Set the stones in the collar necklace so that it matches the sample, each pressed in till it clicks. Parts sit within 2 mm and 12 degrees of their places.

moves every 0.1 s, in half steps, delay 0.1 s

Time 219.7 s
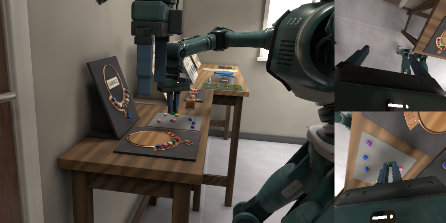C515 R509571514500600500413500451011e555506574 L496521375500600500516500599110e565468346

R505504406500530500500e457504435
R506506404500530500500e459504432
R503508406500530500500
R503512414500526502500
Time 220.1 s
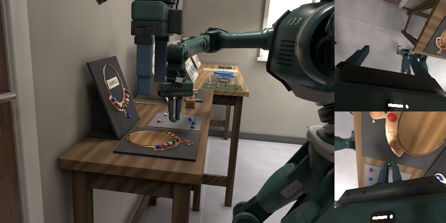C515 R510571494500600500404500472011e545507560 L496521375500600500516500599110e565468346

R504514427498522501500
R503514447498516500500
R501510465500512500500
R500506484
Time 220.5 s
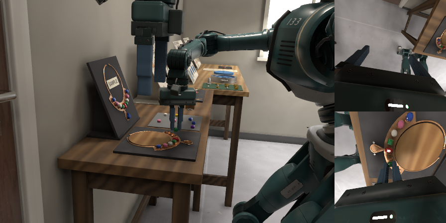C515 R511574478500600500401500488011e540510547 L496521375500600500516500599110e565468346

hold
hold
hold
R502510500
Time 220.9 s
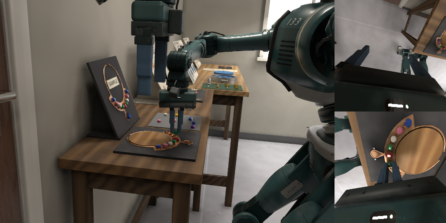C515 R511575476500600500400500491011e540510545 L496521375500600500516500599110e565469346

R502520500
R502520500
R500514500
R500510500
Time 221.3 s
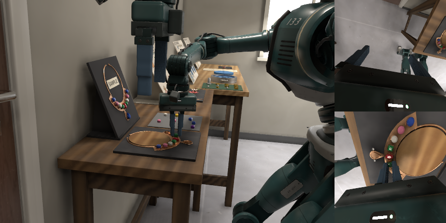C515 R511578476500600500400500491011e540512545 L496521375500600500516500599110e565469346

R500510500
R500510500
R500514500
hold
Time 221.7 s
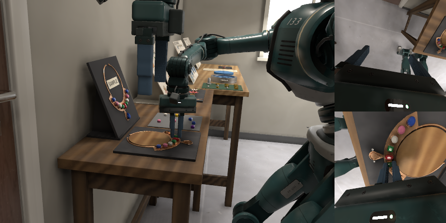C515 R511579476500600500400500491011e540513545 L496521375500600500516500599110e565468346

hold
R500508500
R500502500
R500498500
R500496500
R500494500
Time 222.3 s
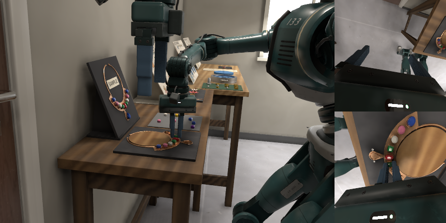C515 R511579476500600500400500491011e540513545 L496521375500600500516500599110e565469346

hold
hold
hold
R500502500
R500506500
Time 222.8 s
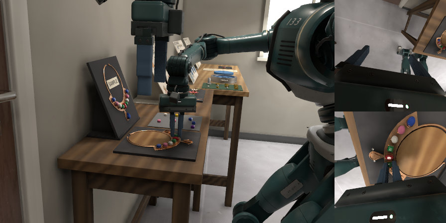C515 R511578476500600500400500491011e540512545 L496521375500600500516500599110e565469346

R500506500
R500502500500500500514
R500502500500500500511
hold
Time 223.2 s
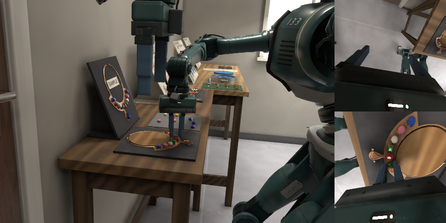C515 R511579476500600500400500491022e540513545 L496521375500600500516500599110e565468346

hold
R500498500
R500490500
R500478502
R499468510
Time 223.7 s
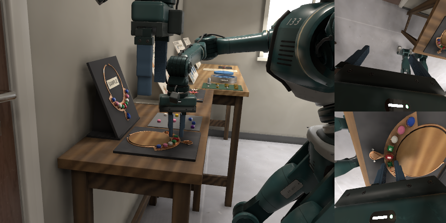C515 R511578476500600500400500491022e540513545 L496521375500600500516500599110e565469346

R498464522500498500500
R495472544500496500500e510476535
R492482566500494500500
R488490588500490500500
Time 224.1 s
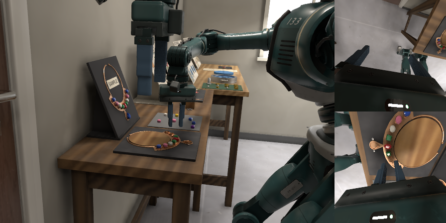C515 R511571483499600500401499489022e541508550 L496521375500600500516499599110e565468346

R488494604500488498500
R487496610500488498500
R487500610500490500500
R489504609500490500500e546490563
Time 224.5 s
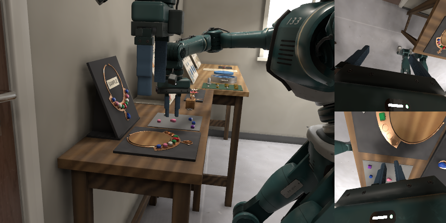C515 R508570505500600500402500481022e549507566 L496521375500600500516499599110e565468346

R489508611500488500500
R487512610500488500500
R487516608500490500500
R488518598500490500500
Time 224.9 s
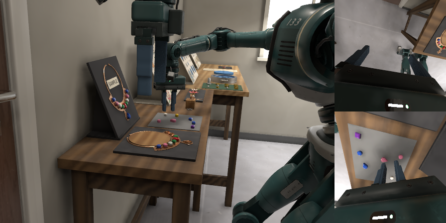C515 R505572529500600499404500472022e559506579 L496521375500600500516499599110e565469346

R491518584502492500500
R493516560502494500500
R494514540500496500500
R497508520
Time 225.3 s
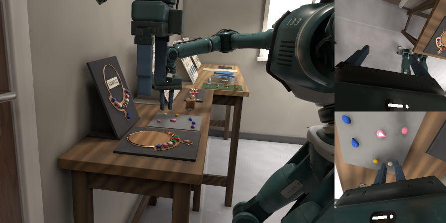C515 R503575545500600500406500467022e566508585 L496521375500600500516500599110e565469346

hold
hold
R500512498e497500497
R500524498e493504494
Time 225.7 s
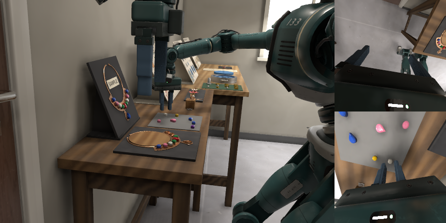C515 R503576547500600499406500467022e567508585 L496521375500600500516500599110e565469346

R500526500e497504497
R500518500e497506497
hold
R500502500
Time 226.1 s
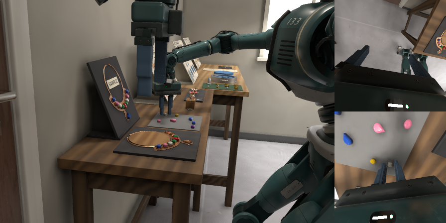C515 R503581547500600500406500467022e566509585 L496521375500600500516499599110e565468346

hold
R500500500500500500485
R500500500
hold
hold
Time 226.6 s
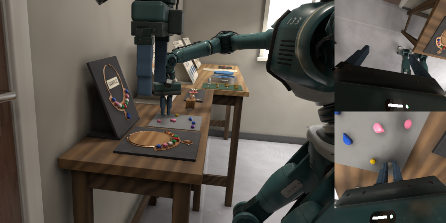C515 R503581547500600500406500467013e566509584 L496521375500600500516500599110e565468346

R500494500
R500486500
R501474496
R501464486
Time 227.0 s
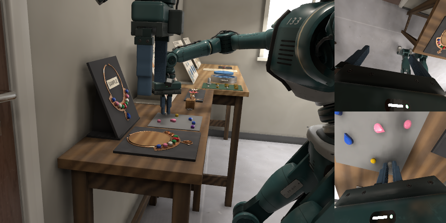C515 R503580547500600500406500467012e566509585 L496521375500600500516500599110e565468346

R503464470
R505474448
R508484428
R508486409
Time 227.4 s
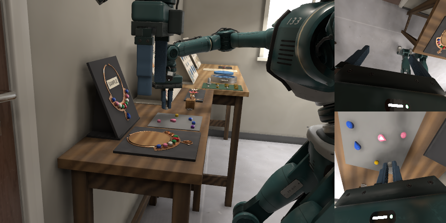C515 R503573540500600500406500467012e565506584 L496521375500600500516500599110e565468346

R510488402e456492460
R511492398
R511496398
R509502397
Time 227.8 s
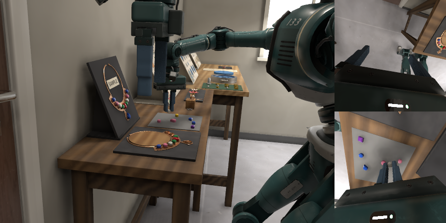C515 R506570519500600500406500467012e556505575 L496521375500600500516500599110e565469346

R509506397
R511508398
R509510405
R509514416e470506439
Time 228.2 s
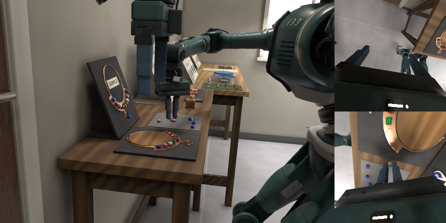C515 R508571497500600500406500467012e546508562 L496521375500600500516500599110e565469346

R507514432
R506512452
R504510474
R501504490
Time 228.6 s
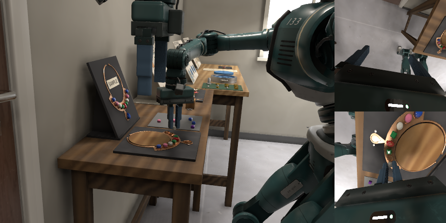C515 R510574482500600500406500467012e541509550 L496521375500600500516500599110e565468346

hold
hold
hold
R501512502
